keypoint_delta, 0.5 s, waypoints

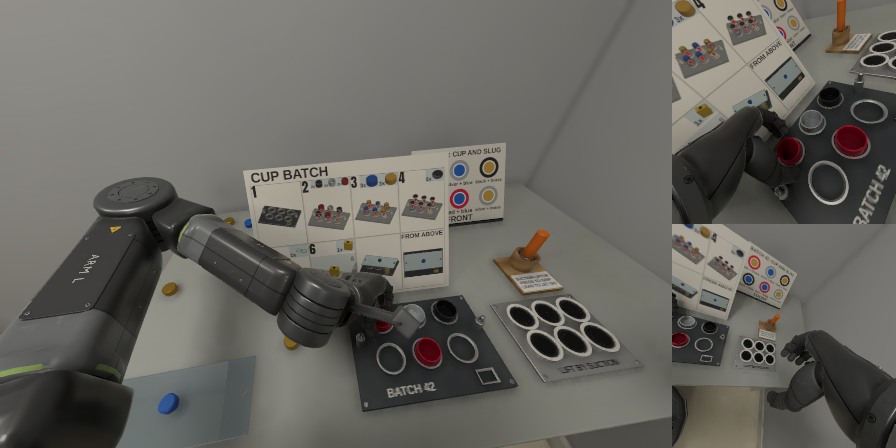R 357 160 43, 0 100 0, 29 0 96, 60, tips 15 10 124, 21 85 126, 4 85 125, -12 85 122, -27 83 111. L 67 427 218, 26 96 -7, -40 4 -92, 56, tips 15 -11 125, 24 -81 126, 6 -82 125, -10 -42 59, -21 -39 54. Base. Camera 463, -3 65 76, 100 5 0

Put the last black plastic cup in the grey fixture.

R500500500501500504499500496t500500500i500500500m500500500r500500500l499503498 L500487500498500497502500505t500502500i500496500m501498500r500503506l499500506 B500500500
